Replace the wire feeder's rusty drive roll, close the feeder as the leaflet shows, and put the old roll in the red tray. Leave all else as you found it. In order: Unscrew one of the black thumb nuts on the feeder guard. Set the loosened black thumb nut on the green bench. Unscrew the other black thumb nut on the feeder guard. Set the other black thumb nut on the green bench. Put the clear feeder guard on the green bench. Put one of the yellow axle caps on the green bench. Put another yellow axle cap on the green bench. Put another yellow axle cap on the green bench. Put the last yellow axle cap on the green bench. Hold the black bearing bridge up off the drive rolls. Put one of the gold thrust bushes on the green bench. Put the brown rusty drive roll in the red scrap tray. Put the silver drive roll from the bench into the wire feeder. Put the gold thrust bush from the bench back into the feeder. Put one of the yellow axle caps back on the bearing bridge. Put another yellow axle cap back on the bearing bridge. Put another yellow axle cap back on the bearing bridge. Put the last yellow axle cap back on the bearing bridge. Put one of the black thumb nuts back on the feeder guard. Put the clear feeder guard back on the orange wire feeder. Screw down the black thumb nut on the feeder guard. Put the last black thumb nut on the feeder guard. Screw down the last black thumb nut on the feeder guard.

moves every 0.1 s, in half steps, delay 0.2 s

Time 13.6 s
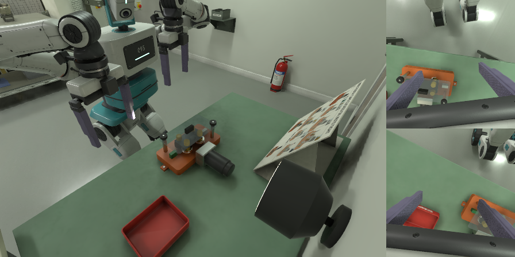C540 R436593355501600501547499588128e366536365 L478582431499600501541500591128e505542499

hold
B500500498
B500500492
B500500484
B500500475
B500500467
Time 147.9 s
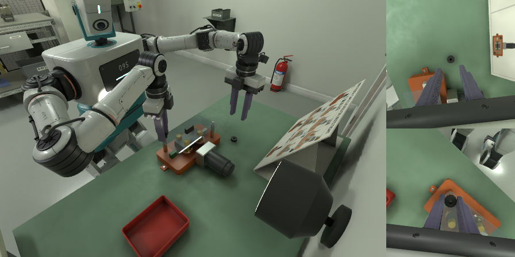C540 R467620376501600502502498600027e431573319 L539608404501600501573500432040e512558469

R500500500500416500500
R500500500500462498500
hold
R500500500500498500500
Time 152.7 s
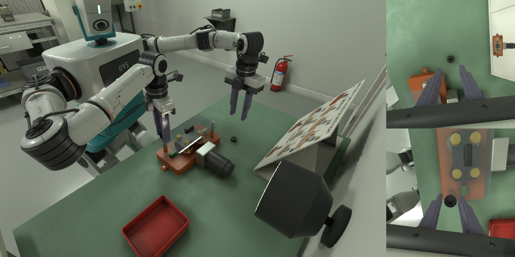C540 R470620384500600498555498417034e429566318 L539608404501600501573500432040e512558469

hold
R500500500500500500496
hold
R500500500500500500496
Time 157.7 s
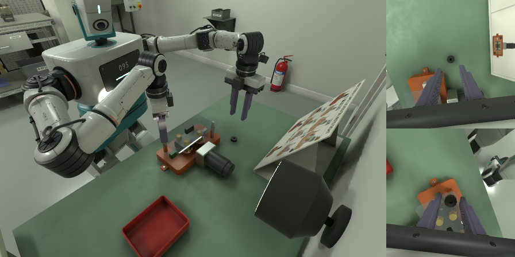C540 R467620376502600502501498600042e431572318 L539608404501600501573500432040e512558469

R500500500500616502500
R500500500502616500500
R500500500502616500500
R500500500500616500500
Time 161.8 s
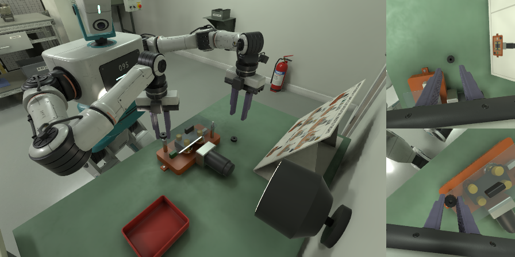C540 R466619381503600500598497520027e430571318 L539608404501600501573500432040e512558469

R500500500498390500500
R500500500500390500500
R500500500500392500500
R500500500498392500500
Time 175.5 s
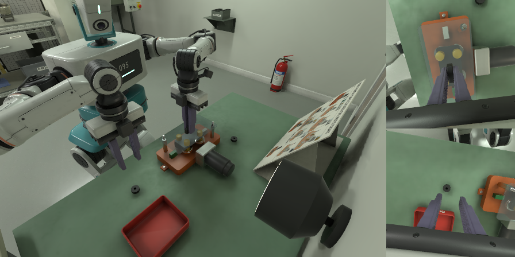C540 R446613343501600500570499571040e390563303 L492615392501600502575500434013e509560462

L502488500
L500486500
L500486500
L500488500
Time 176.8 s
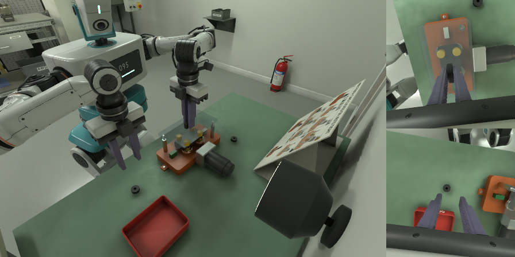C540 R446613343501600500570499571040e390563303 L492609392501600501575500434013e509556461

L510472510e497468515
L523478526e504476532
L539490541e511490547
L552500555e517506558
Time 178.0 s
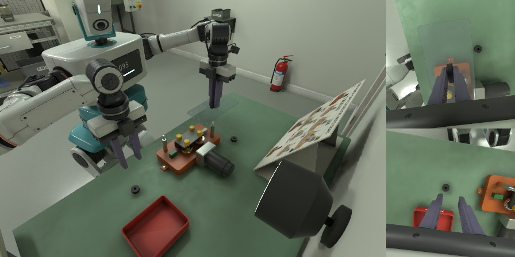C540 R447612345501600500570499571036e393562304 L521605422501600501575500434013e513556494

R541498535 L570502568
R551496543 L570504568
R559494552 L570508568
R564492557e576480532 L566522565
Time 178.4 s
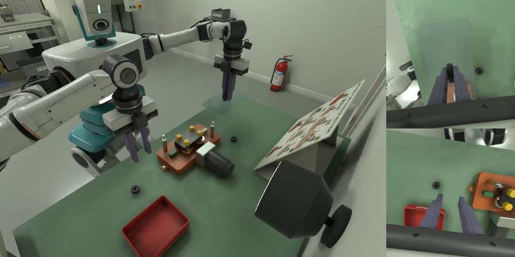C540 R456612352501600500570499571036e406561307 L536605437501600501575500434013e512558505

R565492561 L559540560
R567496560 L543562544
R567502558 L528580527
R566502554 L511582512
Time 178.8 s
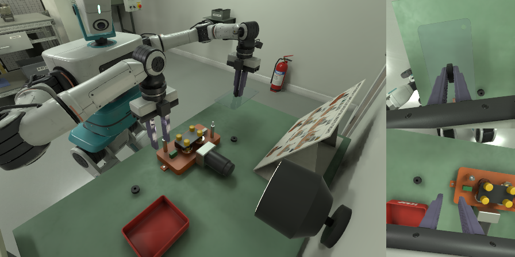C540 R470610365500600500570500571036e424557316 L550612451501600501575500434013e511563511

R561504551 L503574504
R545526540 L500562500
R527552523 L500550500
R512558510 L500538498
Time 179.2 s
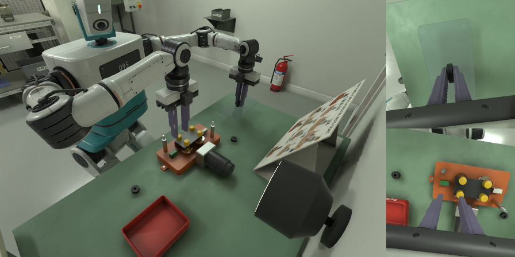C540 R484612377500600500570500571036e437557326 L553630453501600502575500434013e511570513

R505552503502500498500 L498528498
R500542500 L498514500
R500530500 L500504502
R500520500 L500500500
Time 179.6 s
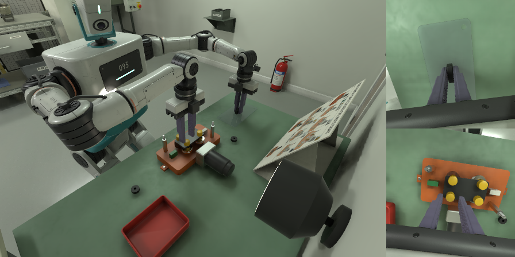C540 R486624379501600500570499571036e438563326 L552638453501600502575500434013e511573513

R498512500
hold
hold
hold
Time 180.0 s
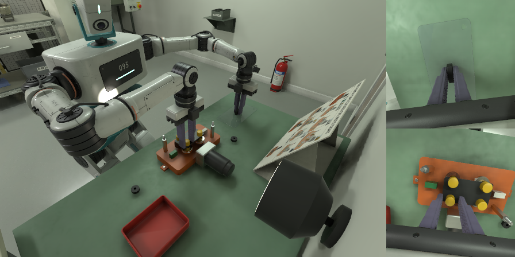C540 R486628379501600501570499571036e438565326 L552638453501600501575500434013e511573514

R500500498500500500464 L500500500500500500523
hold
hold
hold
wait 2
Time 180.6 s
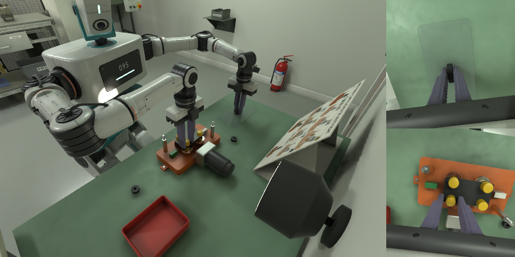C540 R486628378501600501570499571021e438565325 L552638453501600501575500434024e511573514

hold
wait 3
L500494500
L500486500
L500474500
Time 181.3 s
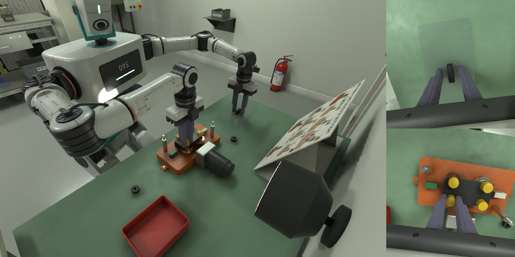C540 R486628378501600501570499571021e438565325 L552638453501600501575500434036e511573514

L500462500
L497450496
L494438489
L493444483500510500500
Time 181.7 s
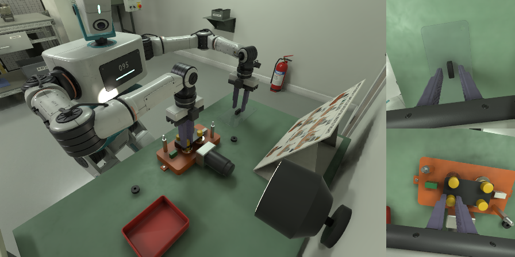C540 R486628378501600501570499571021e438565325 L552630453501600501575500434036e511570513

L493468485500524500500
L493486487500532502500
L493490485500534502500
L492490481500532500500
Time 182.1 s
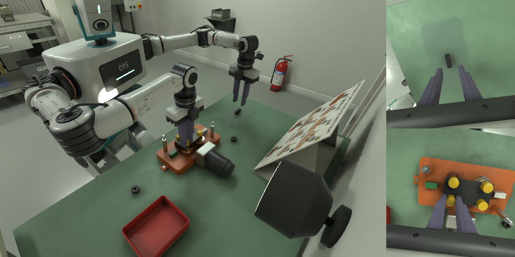C540 R486628378501600501570499571021e438565325 L551621450501600501564500424036e512567511

L490492480500532500500
L490492480500532500500
L490492480500532500500
L490492480500532500500
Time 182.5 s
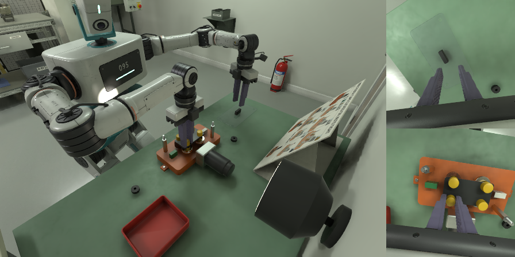C540 R486628378501600501570499571021e438565325 L549619446501600501543500410036e512566508

L490492480500532500500
L489492478500532500500
L489490478500532500500
L489490478500532500500
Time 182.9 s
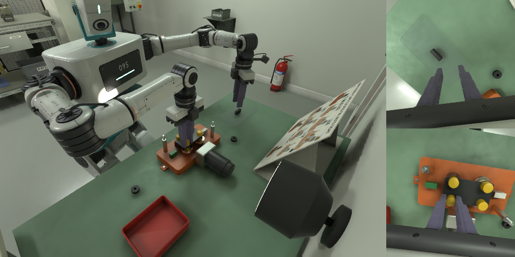C540 R486628378501600501570499571021e438565325 L548618440502600501519500402036e513565504

L489490478498532500500
L489492478498532500500
L488492480500532500500
L488492480500532500500
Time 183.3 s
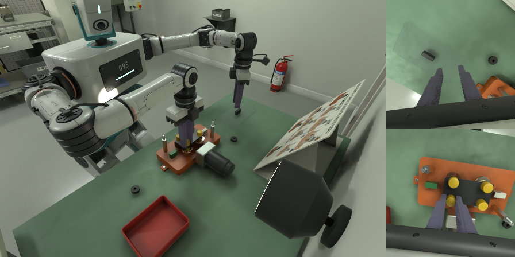C540 R486628378501600501570499571021e438565325 L546615435501600500494500400036e514565501

L490490480500532500500
L490492480500532500500
L490492480500532500500
L490490480500532500500
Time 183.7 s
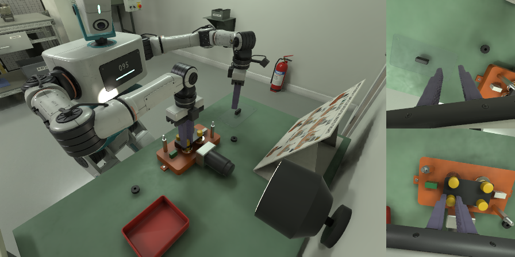C540 R486628378501600501570499571021e438565325 L544613430501600499469500405036e514564497

L489490478500532500500
L489490478500532500500
L488490478500532500500
L488492480500530500500
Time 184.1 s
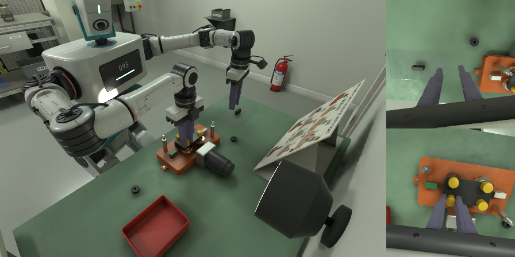C540 R486628378501600501570499571021e438565325 L542611425501600499446500416036e515563493

L493494483500526500500
L493494485500522500500
L494494489500516500500
L496496493500510500500
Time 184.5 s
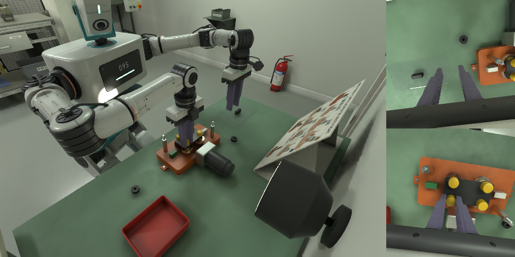C540 R486628378501600501570499571021e438565325 L540610420501600499430500428036e515562490

L499498496500506500500
L500500498
hold
hold
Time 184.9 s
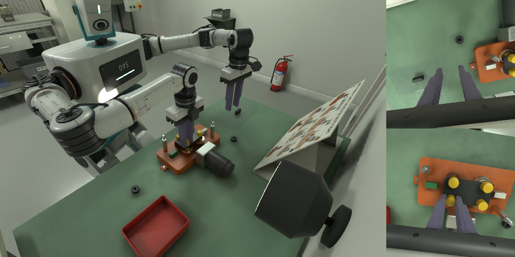C540 R486628378501600501570499571021e438565325 L539609419501600499426500432036e515562489

R500498500e500490502
R500494500
R498490500
R498484500
R498482500
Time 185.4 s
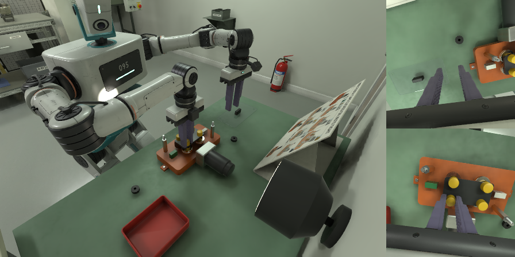C540 R486628378501600501570499571021e438563325 L539609419501600499426500432036e515562489

R500490500500500500500
R500490500
R500490500
R500490498
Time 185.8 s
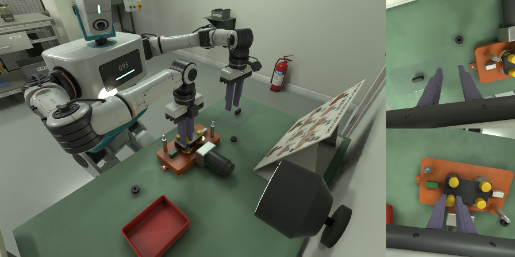C540 R486625378501600501570499571021e438562326 L539609419501600499426500432036e515562489

R500490500
R500492500
hold
hold
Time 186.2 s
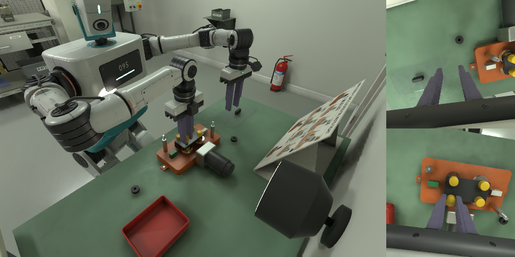C540 R486622378501600501570499571021e438561326 L539609419501600499426500432036e515562489

hold
R500494500
R500486500
R500474500
R497468494
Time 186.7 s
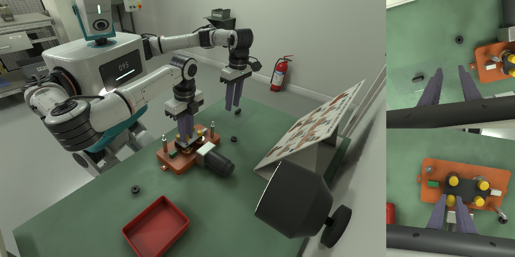C540 R486621378501600501570499571021e438560326 L539609419501600499426500432036e515562489

R486474480 L495498497e498490500
R472484463 L488496492
R461496447 L476496482
R453504438 L466498474500498500500
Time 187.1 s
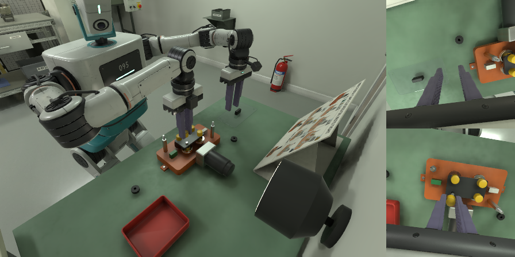C540 R484615375502600501570498571021e434558323 L538609419501600499426500432036e514560488

R450508432 L459498465498496500500
R447508429 L449496459498494500500
R447514429 L437498451500494502500
R452526432e428512467 L430498444500494502500
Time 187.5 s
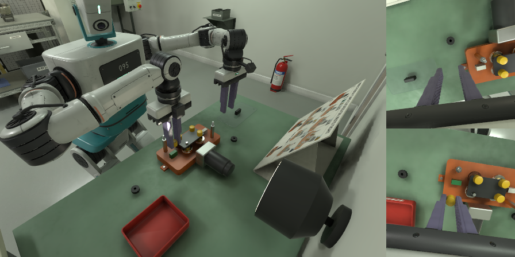C540 R473616361502600501570498571021e419561312 L530608412501600498428500431036e514560484

R465548448 L427498441500494500500
R477568468 L429500441500494500500
R489576484 L434512446500494500500
R497570496 L444526456498494500500
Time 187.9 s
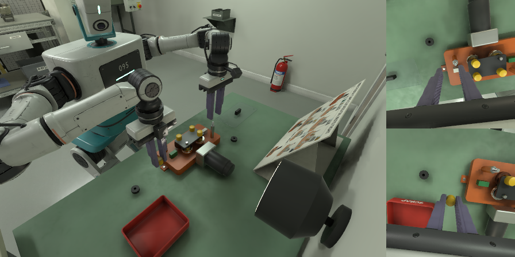C540 R464624348502600501570498571021e406566306 L515608400501600499431500427036e512558472

R500560502 L467542476
R500550502 L487552494
R500538502 L498548500
R500526500 L500536502
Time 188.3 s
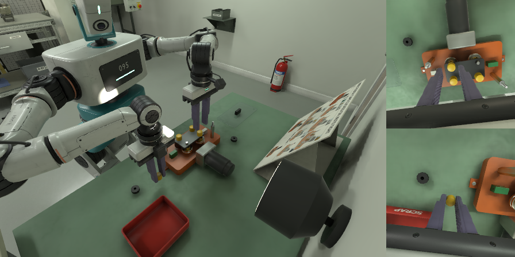C540 R463639347501600501570499571021e405572306 L505615392501600499434500425036e511562466

R500514500 L500524502
L502512502
hold
R500500500 L500502500
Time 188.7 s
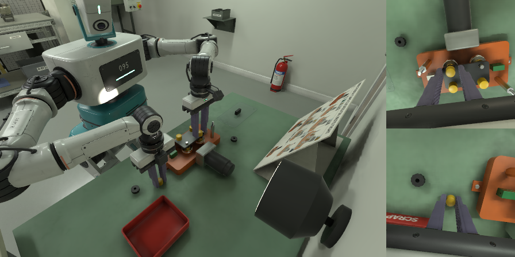C540 R463644347501600501570499571021e405574306 L505622393501600498434499425036e512565467

hold
hold
hold
R500502500
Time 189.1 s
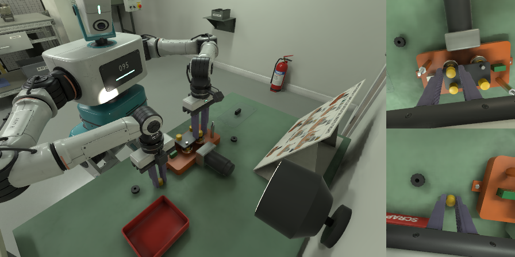C540 R463644347501600501570499571021e405574306 L505622393501600498434499425036e512565467

R502504498
R500504498
R500504500
hold
R500504500
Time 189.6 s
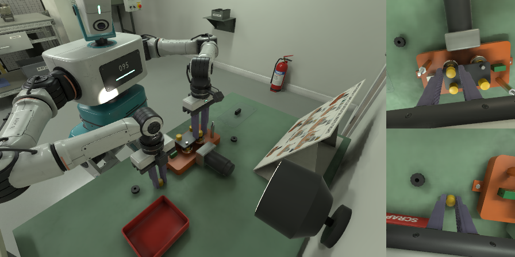C540 R463645347501600501570499571021e405574306 L505622393501600498434499425036e512565467

R500500500
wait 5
R500500500500500500515 L500500500500500500464
hold
R498500500
hold
R500500500
L500500500
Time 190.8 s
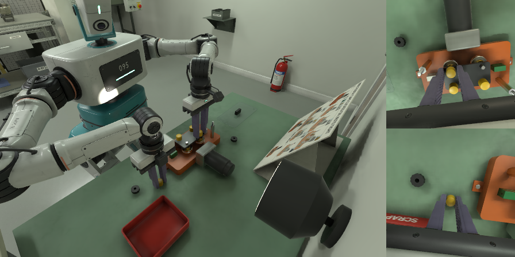C540 R463645347501600501570499571036e405574306 L505622393501600498434499425021e512565467

hold
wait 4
R500496500
R500488500
R500478500
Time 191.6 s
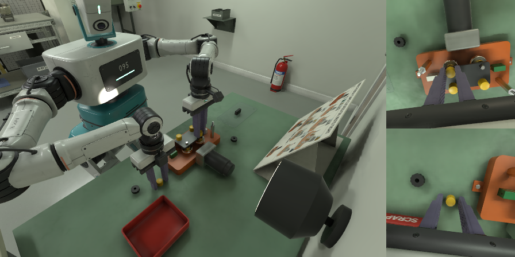C540 R463645347501600501570499571036e405574306 L505622393501600498434499425021e512565467

R498468498
R498458500
R500452500
R502448500
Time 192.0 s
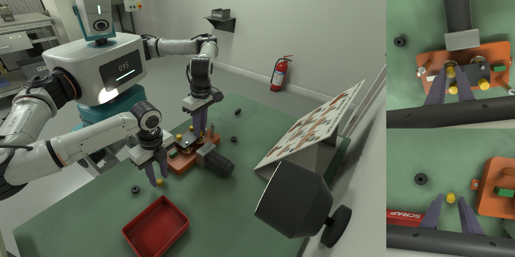C540 R463638347502600501570498571036e405571306 L505622393501600498434499425021e512565467

R502450498
R502460498
R502470500
R500480500
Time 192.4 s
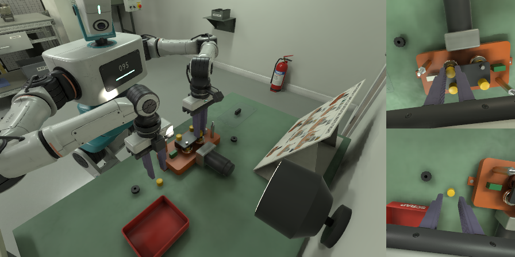C540 R463627347502600501570498571036e405567306 L505622393501600498434499425021e512565467

R500488500
R500494500
hold
hold
